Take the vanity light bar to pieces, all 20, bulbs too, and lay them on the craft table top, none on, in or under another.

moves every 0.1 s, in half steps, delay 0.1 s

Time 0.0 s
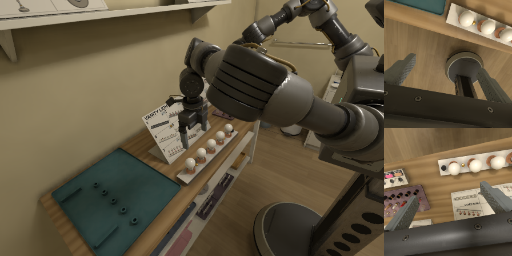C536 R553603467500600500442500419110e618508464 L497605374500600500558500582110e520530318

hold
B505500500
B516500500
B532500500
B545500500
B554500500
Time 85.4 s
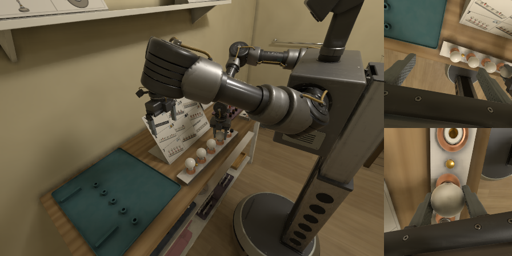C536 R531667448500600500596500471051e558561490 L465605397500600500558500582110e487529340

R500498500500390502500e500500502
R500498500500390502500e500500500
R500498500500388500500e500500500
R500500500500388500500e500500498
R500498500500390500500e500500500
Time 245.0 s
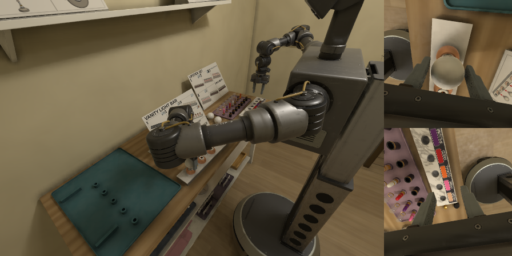C536 R608640535500600500579500439045e664555550 L487666397500600500438500578062e478581340

L500500500500576500500
L502500500500552500500
L500500500500526500500
hold
hold
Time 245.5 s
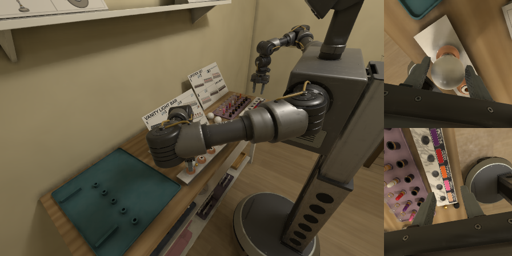C536 R608640535500600500579500439045e664555550 L487666397500600500492500600062e478581340

hold
L500500498500500500496
hold
hold
L500500500500498500496
hold
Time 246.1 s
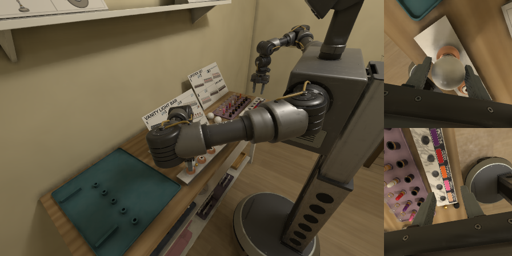C536 R608640535500600500579500439045e664555550 L487666397500600500492500600058e478581340

L500498500500500500496
hold
L502500500500500500496
hold
hold
L500498500500492500500
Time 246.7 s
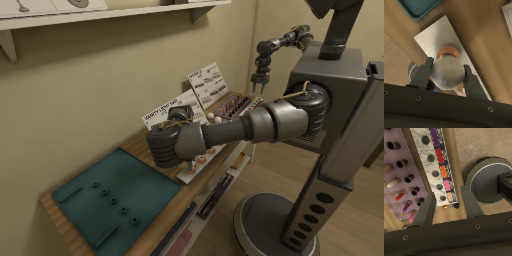C536 R608640535500600500579500439045e664555550 L487666397500600500491500600051e478581340

L500498502500478500500e498486504
L500498502500454500500
L500500502500428500500
L500500502500408500500
L500500502502396500500
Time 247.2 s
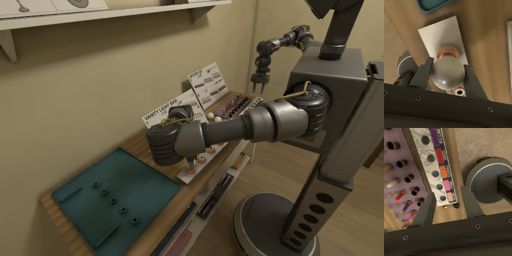C536 R608640535500600500579500439045e664555550 L487666397500600499462501592051e478580341

L500500500502392502500
L498500500502392502500
L498500500500390500500
L498500500500390500500
L498500500500390502500
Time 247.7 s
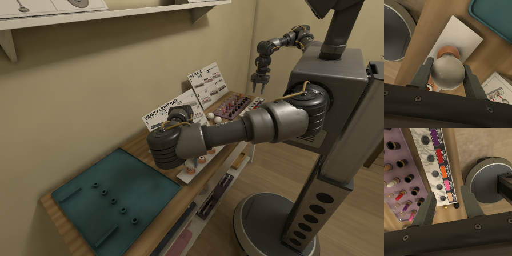C536 R608640535500600500579500439045e664555550 L487666397500600500403500525051e478582340

L500498500500392502500
L500498500500390500500
L500498500500390500500
L498498500500390500500
L498496500500392502500
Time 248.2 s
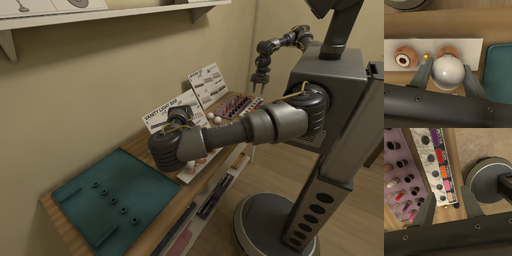C536 R608640535500600500579500439045e664555550 L487666397501600500425501434051e479585340

L498498500500392502500
L500498498498390500500
L500500498498390500500
L500498498500390500500
L500498498500392500500
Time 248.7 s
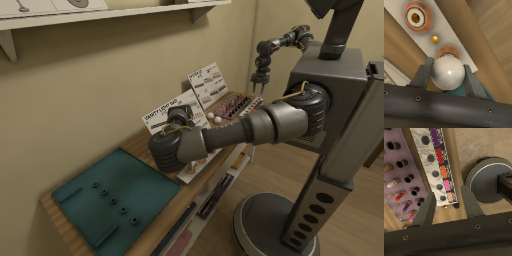C536 R608640535500600500579500439045e664555550 L487666397500600500512500401051e479585339

L500498498500390500500
L502498500498390500500
L502498500498392500500
L502498500500392500500
L500498500500390500500
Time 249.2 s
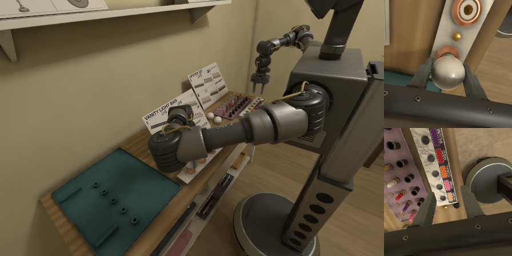C536 R608640535500600500579500439045e664555550 L487666397500600500588500452051e479585340

L500500500500390500500
L500500500500392500500
L500500500502392500500
L500498500502396500500
L500498500500412500500
